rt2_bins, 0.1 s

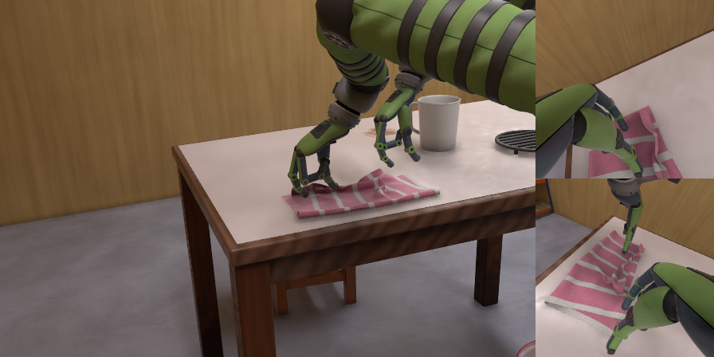R 514 -358 45, -22 8 -97, 69 71 -10, 27, tips 16 11 146, 15 73 144, 6 33 81. L 632 -163 31, 5 -20 -98, -70 -71 11, 29, tips 16 -9 146, 16 -73 144, 6 -33 81. Camera 176 857 452, 46 -82 -33, -88 -47 -7

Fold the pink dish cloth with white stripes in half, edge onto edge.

0 128 128 127 128 128 128 193 128 128 128 128 128 128 128 128 128 130 126 128 128 128 128 190 128 128 128 128 128 128 128 128 128
